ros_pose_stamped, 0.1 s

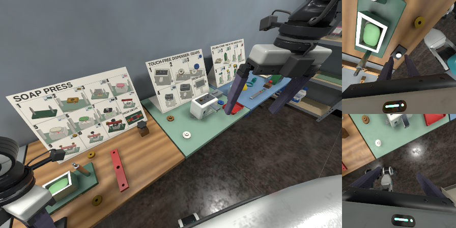R 321 -330 1047, 0 0 -100, -28 -96 0, 128. L 260 305 835, -28 19 -94, -55 -83 0, 39. Base. Camera 148 -25 1277, 68 -22 -70, -30 -95 0
right_pose: {position: {x: 0.3211, y: -0.3303, z: 1.0468}, orientation: {x: 0.990, y: -0.142, z: 0.000, w: 0.000}}
right_gripper: {position: 0.1280}
left_pose: {position: {x: 0.2605, y: 0.3048, z: 0.8348}, orientation: {x: -0.943, y: 0.283, z: 0.166, w: 0.050}}
left_gripper: {position: 0.0388}
base: {forward: 0.0000, left: 0.0000, turn_left: 0.000}

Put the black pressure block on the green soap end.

left_pose: {position: {x: 0.2611, y: 0.3045, z: 0.8210}, orientation: {x: -0.943, y: 0.283, z: 0.165, w: 0.050}}
base: {forward: 0.0000, left: 0.0001, turn_left: 0.000}
